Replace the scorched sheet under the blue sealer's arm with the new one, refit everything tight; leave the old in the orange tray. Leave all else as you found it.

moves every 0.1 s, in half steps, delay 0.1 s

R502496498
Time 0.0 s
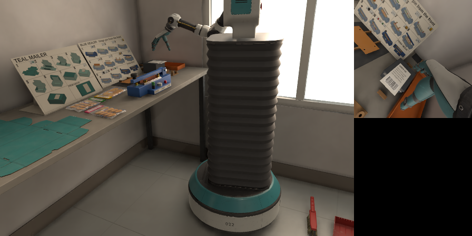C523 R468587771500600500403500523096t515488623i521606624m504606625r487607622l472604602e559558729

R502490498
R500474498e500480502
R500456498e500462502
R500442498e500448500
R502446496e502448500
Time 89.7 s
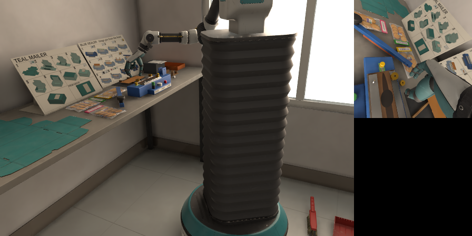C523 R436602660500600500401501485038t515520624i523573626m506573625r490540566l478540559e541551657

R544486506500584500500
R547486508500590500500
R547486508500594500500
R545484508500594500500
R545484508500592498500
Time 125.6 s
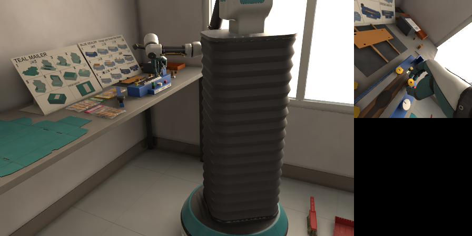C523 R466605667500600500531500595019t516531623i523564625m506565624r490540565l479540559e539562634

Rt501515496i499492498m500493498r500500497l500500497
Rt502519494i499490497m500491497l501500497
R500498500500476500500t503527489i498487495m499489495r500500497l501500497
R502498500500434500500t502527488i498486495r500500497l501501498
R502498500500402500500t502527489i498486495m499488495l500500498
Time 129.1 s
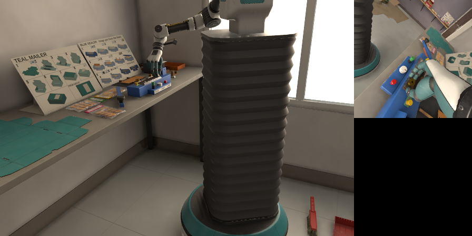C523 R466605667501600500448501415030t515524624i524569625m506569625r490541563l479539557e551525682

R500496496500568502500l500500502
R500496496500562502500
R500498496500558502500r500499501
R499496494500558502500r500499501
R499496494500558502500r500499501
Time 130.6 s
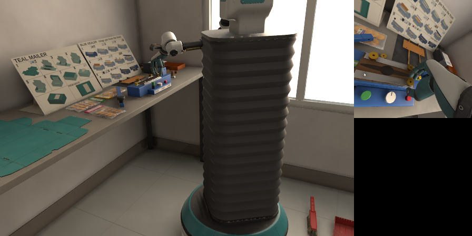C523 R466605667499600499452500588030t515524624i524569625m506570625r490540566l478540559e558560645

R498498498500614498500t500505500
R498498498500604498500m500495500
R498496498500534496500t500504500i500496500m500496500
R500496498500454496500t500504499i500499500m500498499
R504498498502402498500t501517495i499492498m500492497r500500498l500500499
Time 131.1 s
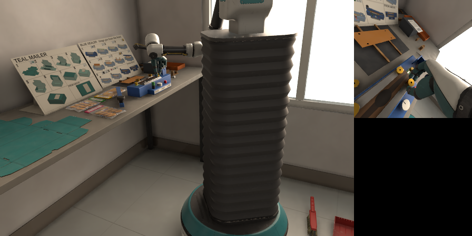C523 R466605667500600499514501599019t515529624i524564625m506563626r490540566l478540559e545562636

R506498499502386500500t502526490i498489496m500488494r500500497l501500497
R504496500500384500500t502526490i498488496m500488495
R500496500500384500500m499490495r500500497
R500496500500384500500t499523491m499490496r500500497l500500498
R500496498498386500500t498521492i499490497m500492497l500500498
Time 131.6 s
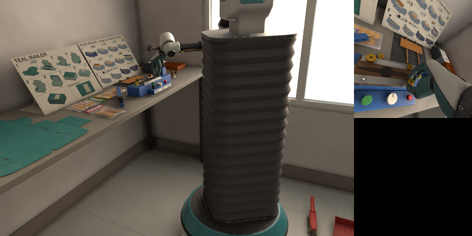C523 R466605667500600501427500569013t518533623i523562625m506560624r490540562l479540556e566551658

R500496498498392500500t498518493i499491497m500493497r500500497l500500498
R500496498498398500500t497515495i499492498m500494498r500500497l500501498
R500496498498410502500t497512496i499494498m500495498l500501498
R500496498500426502500t497510497r500501498l500501498
R500496498500436500500t497509497m501495498l500501498
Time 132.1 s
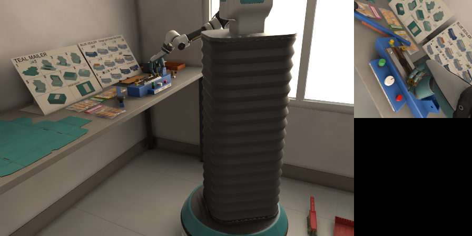C523 R466605667500600500401500490014t516533623i524562625m505561625r490540558l479541553e565528680

R500498498500440498500t499508498i499495499r500501498
R500498500498442498500t500509498r499501499l500501499
R500496500498442500500t501511497r499501499
R500496498500442500500
R500498498500440500500t500509497m500495498r500502499
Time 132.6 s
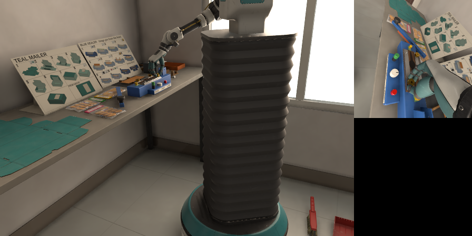C523 R466605667500600500415500447014t515533624i524562625m506562625r490541557l478542551e557521685

R500498498500430498500t500507498i499496499
R500496496500418500500m500496499
R500496496500406500500m500495498
R500498498500400500500
R500498498500398498500t500505499i499497499m500496499
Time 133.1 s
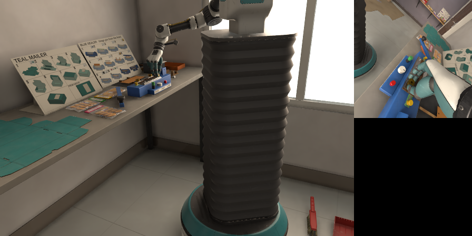C523 R466605667499600500472500404015t515532624i524562625m506562625r490543556l478542551e542533676

R500498496500392498500t500502500i500499500m500499500
R502496496500398498500t500499500i500502500m500502500
R502496496502434498500t500498500i500503500m500503500
hold
hold
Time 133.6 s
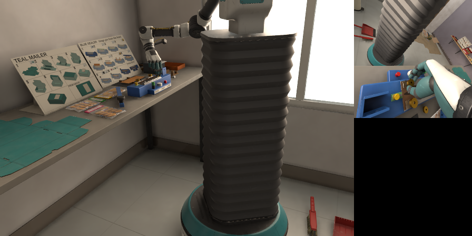C523 R466605666499600499544499410020t515529624i524564625m506564625r490543556l478542551e525542662

hold
Rt500501499
R500496498500500500500
hold
hold
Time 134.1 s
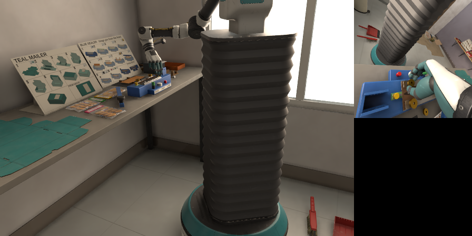C523 R466605667500600500545500411021t515529624i524565625m506565625r490543556l478542551e525542661

hold
hold
R502498498502544500500t500496500i500504500m500504500r500499501l500499501
R502498500502586500500t500495501r500499502l500500503
R504496502500606500500t500495501m500504500r500498506l501498505
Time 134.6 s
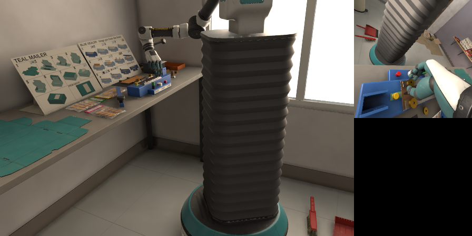C523 R466606666500600501528501404024t515527623i524567625m506567625r490543556l478541551e532540667

R504494500498606502500t500498501r500499504l500499503
R502494496498604502500r500499507l501498505
R500496496500600502500r500499505
R500498496500590502500l501499503
R500496498500576502500l500500502
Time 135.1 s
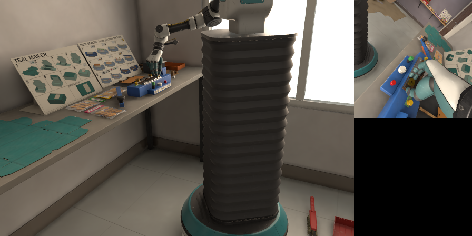C523 R466605667501600501451501413030t515524625i524569625m506569625r490541564l479539558e549527681

R500496498500566502500r500500501l500500501
R498496496500560502500
R498498496500558502500
R500498496500558502500
R501496494500558502500
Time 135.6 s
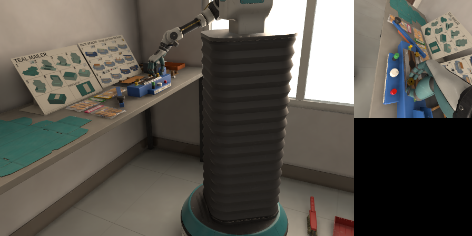C523 R466605667501600500409501459030t515524625i524569625m506569625r490540566l479539559e561523683

R501496494500558500500
R498496496500568500500
R498498498500582500500
R498498500502592500500
R498498498502602500500
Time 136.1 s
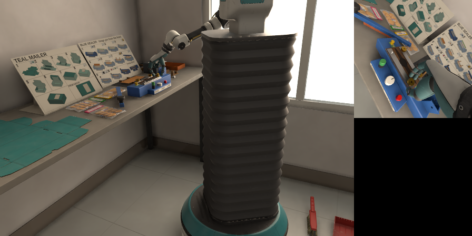C523 R466605667500600499400501509030t515524625i524569625m506569625r490540566l479539559e567534675

R498498498502610500500
R498498498502614500500
R498498498500616498500
R498500496500614498500
R498500496500614498500t500504500i500496500m500495500
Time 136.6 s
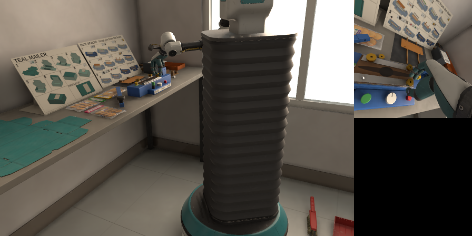C523 R466605667499600499457500590030t515524625i524569625m506569625r490540566l479539559e556560644

R498498496500614498500
R498496498500588496500t500506500i500496500
R500498498502510496500i500496500m500496500
R502498500502434498500t501508498i500497499m500497499r500500499
R506498499500394500500t502520493i499491497m499491496r500500497l500500498
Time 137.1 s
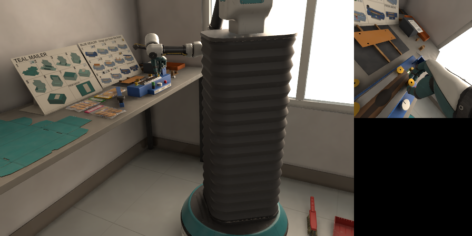C523 R466605667500600500510500600019t515530625i524564625m506564625r490540566l479539559e547563636

R504496498500384500500t503524491i498490497m499489496l501500497
R502496500500384500500t502522492r500500497
R500496500500384500500i498490497r500500497l501501497
R500496500500384500500t500520493m500493497r500500497
R500496498500386500500t500517494i499492497m500494497r500500497l500500498
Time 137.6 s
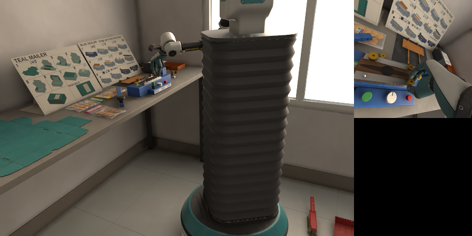C523 R466605667500600500423500564013t516533624i523562625m505560624r490540562l479540556e567549660

R500496498498394500500t499513496i499494498m501496498r500500497l500500498
R498496498498402500500t499510497i499495499m501497499l500500498
R498496498498416502500t499508498r500501497l500501498
R498496498500430502500t500507498l500501498
R500496498500438500500t500506498i499496498m500497498
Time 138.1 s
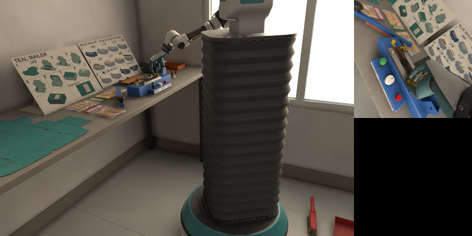C523 R466605667500600500401500487014t514533624i524563625m506562625r490541558l479540553e564527681

R500498498500440500500t501505499i499497499m500497499r499501499l500501499
R500498500500442500500t501504499i499498499m500498499r499502499
R500496500500442500500t501507498i499496499m500496499
R500496498500442498500t501510497i499494499m500495499
R500496496498438498500t500511496i499494498m500495498
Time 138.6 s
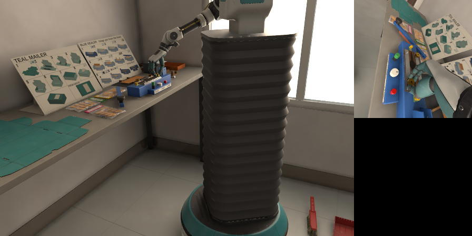C523 R466605667500600501420500440015t515533624i524563625m506562625r490543556l478542551e555521684

R500496496498426498500i499493498
R500498496498414500500t501509497i499494498
R500496496500406500500
R500496496500398500500t502513497i498493498m500493498
R500496496500394500500t502515495i498492497m500493497
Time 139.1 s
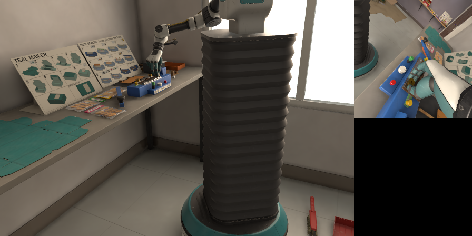C523 R466605667499600500476500403014t514533623i524562625m506562624r490543556l478542551e541534675

R502498496502390498500t502516495m500492497
R502496496502408498500t502514496i499493498m500494498
R502496496502446498500t502513496i499494498m500495498
Rt502512497i499495499
R504496498502498498500t501511497i499496499m500497499
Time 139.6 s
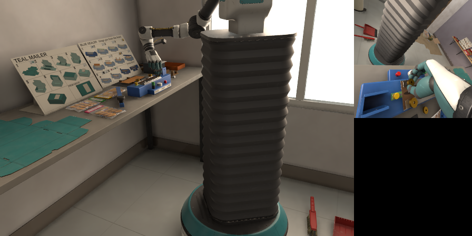C523 R466605667499600499544499410014t515532624i524561624m506561624r490543556l478542551e525542662

Rt501510497m500498499
Rt501508498i499497499m500499500
R502492498t501507498i499498499
R502486498
R504476498t500506498
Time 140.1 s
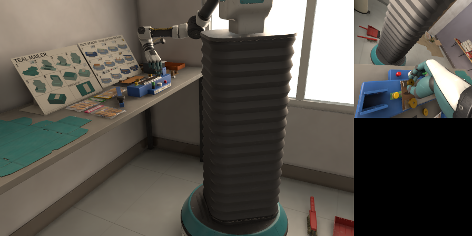C523 R466604666500600499545499411015t515531624i523562625m506562625r490543556l478542551e525542662

R504468498t500507498
R502466500t500509498i500495499m500496499
R502470498t501512497i499494498m500495498
R502480498i499493498
Rt501510497i499494498
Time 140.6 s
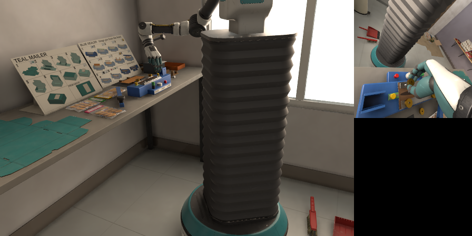C523 R466598666500600500545500411014t515533624i524562625m506562625r490543556l478542551e527539665

Rt501508498i499496499m500496499
Rt501507498m500497499
Rt501506498
R499498492500504500500t500505499i499497499m500497499
R494498479500516500500t500505499
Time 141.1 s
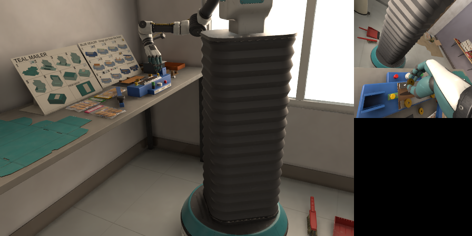C523 R466598666500600500544500410015t515532624i524562625m506562625r490543556l478542551e527539665

R487500463500532500500
R481500448500546500500
R476502436500554500500
R472502429500560502500t501505499m500498499r500500501
R471504425500564502500l501500501
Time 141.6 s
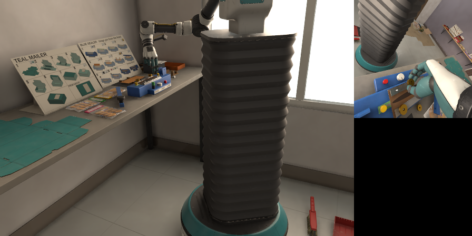C523 R462599657501600500517500401015t514531624i523562625m506562625r490543556l478542551e531541666

R473504425500566502500t501504499
R471504425500566502500m500499499r500500501
R471502425500566502500
R471502425500566500500t500505498
R471504425500566500500t500507498i500497499m500497499
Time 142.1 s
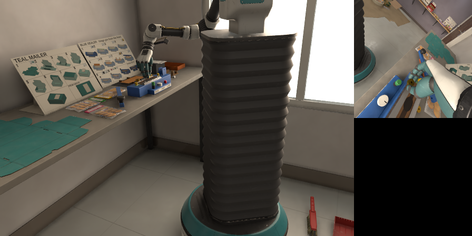C523 R454600637500600500457500410016t515531624i523562625m506562625r490542558l479542552e541550659

R471504423500566502500t500509498i500496499m500496499r500500499
R471504423500566502500t501513496i499494498m500494498l500500499
R471504427502562502500t501514496i499493498
R472502433502558500500t501511497r500501499
R475504441502552500500t501510497i499494498m500495498
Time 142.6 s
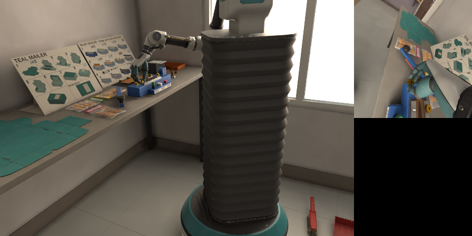C523 R446602619500600499416500446014t515533624i524562625m506562625r490542557l478542551e544564632

R479512450502544500500t501508497
R484526460502534500500t501508498i499496499m500496499r500500499
R489542471502522500500t501507498m500497499
R494556483502514500500t501510498i499495499m500496499
R499562492t501509497m500496498
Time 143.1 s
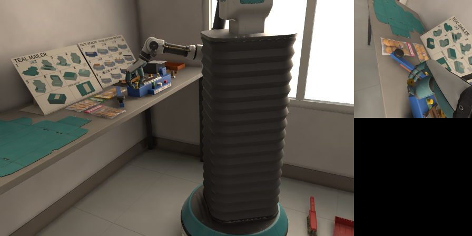C523 R442609610500600500403500474015t515532624i524562625m506562625r490543556l478542551e544566613

R500558496t501508498
R502544498t501506499i499496499m500497499
R500528498t501505499i499497499
R500520498m500498499
R502514498t500503499i499498499m500499499
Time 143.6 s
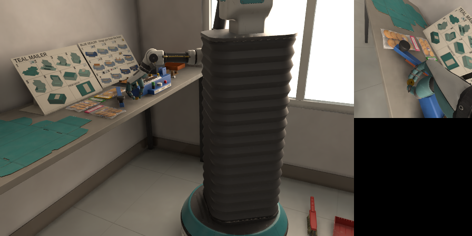C523 R442621609500600500403500476015t515531624i524562625m506562625r490543556l478542551e544567612

R502506498t500501500i500499500m500500499
Rt500498500i500502500m500502500
Rt500496500i500504500m500504500
Rt500491500i500510500m500510501r500499502l500499501
Rt500491499i500510500m500510500r500498504
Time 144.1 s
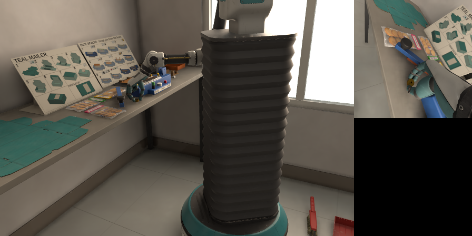C523 R442622609500600500403500476021t515528624i524565625m506565625r490543556l478542551e544567612

Rt500493500m500507501r500499503l500498505
Ri500502500m500502500r500499506
Rr500499505
Rr500500504
Rr500500502l501500502
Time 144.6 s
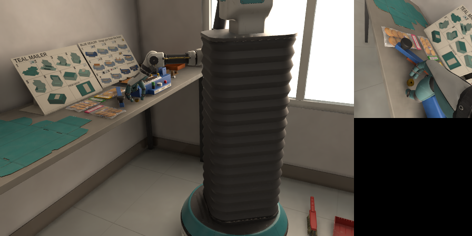C523 R442622609500600500403500476038t514520624i524573625m506573625r490540563l478539556e544567612

Rr500500502
hold
Rl500500502
Rr500500501
R500494498
R500478498
R500458498
R500438502500504500500
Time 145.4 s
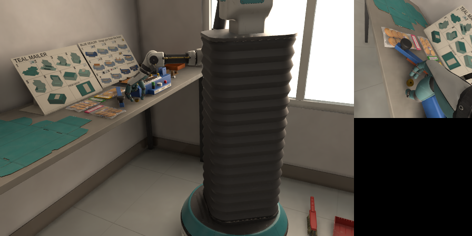C523 R442620609500600500403500476038t514520624i524573625m506573625r490541566l478539559e544567612

R502428504500510500500
R501432510500522500500
R501446516500534500500
R498462524500544500500
R497476528500552500500
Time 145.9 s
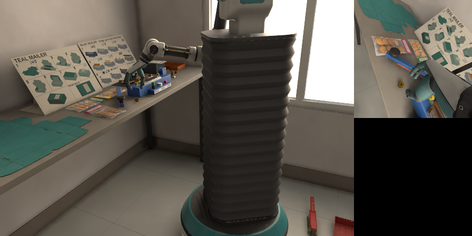C523 R442605612500600500400500493038t514520624i524573625m506573625r490541566l478539559e545567611

R497482534500564500500
R498484540500576498500
R498482546502586498500
R496482548502590500500
R496482548502590500500
